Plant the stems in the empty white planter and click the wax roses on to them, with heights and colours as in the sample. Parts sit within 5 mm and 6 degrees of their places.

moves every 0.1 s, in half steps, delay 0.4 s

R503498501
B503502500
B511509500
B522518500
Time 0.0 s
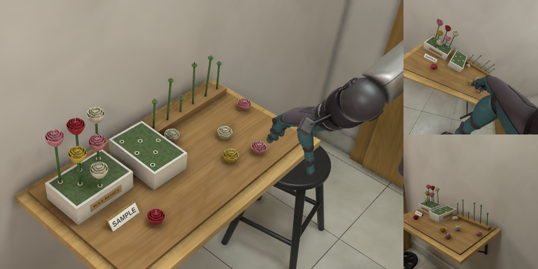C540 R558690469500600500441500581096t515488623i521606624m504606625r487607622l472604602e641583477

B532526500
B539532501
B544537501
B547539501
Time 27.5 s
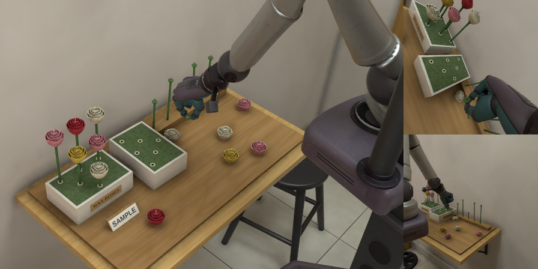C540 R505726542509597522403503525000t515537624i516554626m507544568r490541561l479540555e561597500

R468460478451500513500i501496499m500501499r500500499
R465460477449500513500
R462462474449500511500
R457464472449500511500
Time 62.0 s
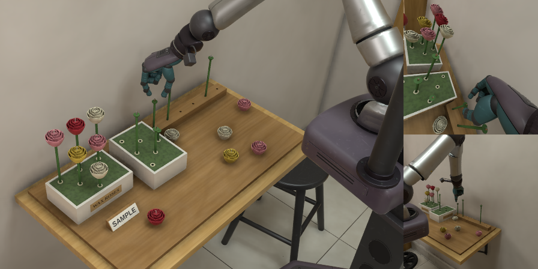C540 R483721558500600500400500506013t515527625i515567626m507544574r490540566l478539559e577609561

hold
hold
hold
hold
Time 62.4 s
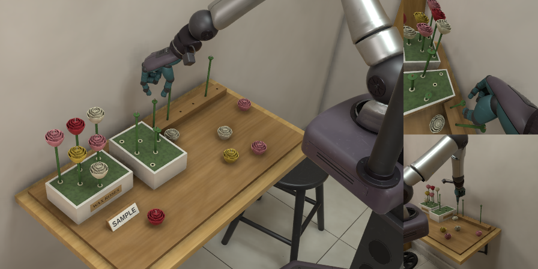C540 R483723560500600500400500506013t515527625i515567626m507544574r490540566l478539559e577613564

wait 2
R499506498
R497514497
R496530495
R499542498
R501546497
R502544499
R504530499
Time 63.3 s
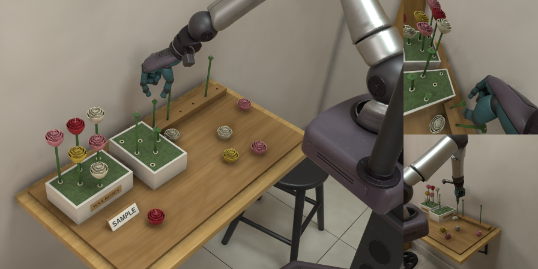C540 R483724560500600500400500506013t515527625i515567626m507544574r490540566l478539559e576613564

hold
hold
Rt500505500i501493500
hold
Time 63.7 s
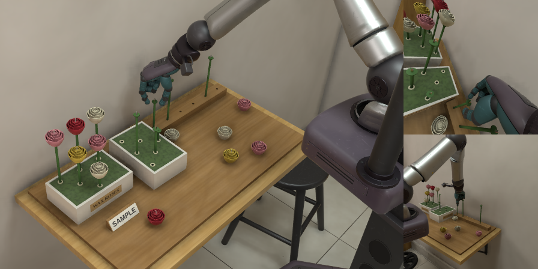C540 R482731560500600500400500506013t515527625i515567626m507544574r490540566l478539559e571615562

Rt500505500i501493500
Rt500505500i501493500
Rt499505500i500493500
Rt500505500i501493499
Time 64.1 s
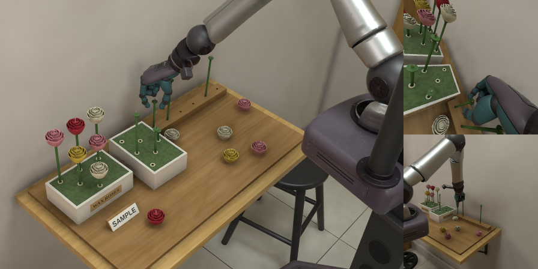C540 R482733560500600500400500506011t515528625i515565626m507544574r490540566l478539559e569616561

Rt500505500i500495499
Rt501504499i501494499
Rt501507497i501492497m500500498r500500498l501500498
Rm500500497r500500497
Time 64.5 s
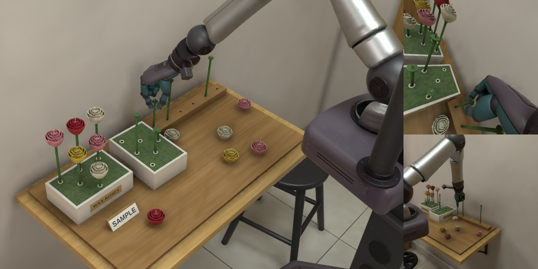C540 R482733560500600500400500506000t515535625i516556626m506544574r490540566l478539559e569616561

Rm500500497r500500497l501500497
Rt501504499i501495499m500500497r500500497
Rm500500497l500501498
Rr500501498
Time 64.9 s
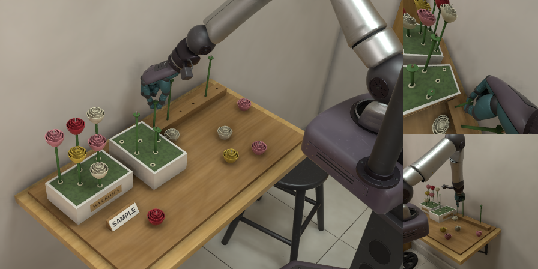C540 R482733560500600500400500506000t515536625i517553626m506544573r490540565l478539559e569616561

Rt500505499
Rt500504499i500497499
Rt500502500i500499500
Rt500499500i500501500r500499501
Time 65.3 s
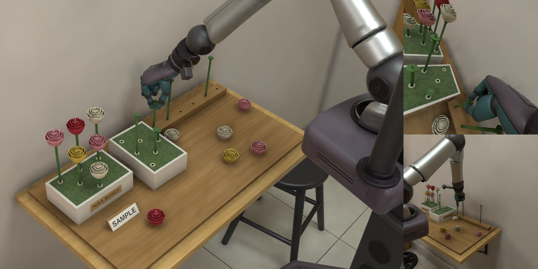C540 R482733560500600500400500506000t515536624i517553626m507544569r490540562l479540556e569616561

Rt501497499i500504500
Rt500495500i499505500
Rt500490500i498514500m500500503r500500502l500500502
Rt500495500m500500502l500499503
